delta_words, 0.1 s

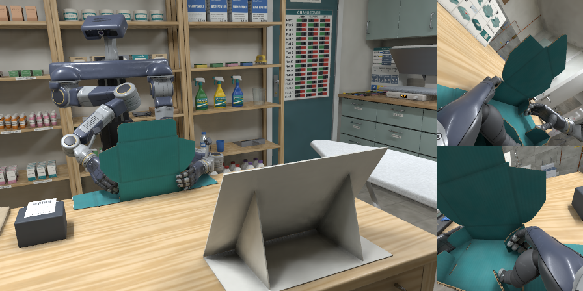R -361 435 1232, 70 64 31, 34 8 -94, 49, tips 16 15 124, 21 80 125, 4 79 125, -12 80 122, -28 83 110. L -195 428 1296, -96 -2 -27, -27 -2 96, 96, tips 15 36 106, 21 -130 107, 4 -131 108, -12 -130 104, -31 -127 80. Base. Camera 1347, -1 25 97, 100 3 0

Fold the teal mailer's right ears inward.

R right 13 down 2 away 5 tipnear 1 ccw 1 tipright 1 open 19t501485499i500514499m500509500r500509500l500508499 L left 2 down 11 tipaway 1 tipleft 3t498496503i500504503m500500500r500500500l500499497 B500500500
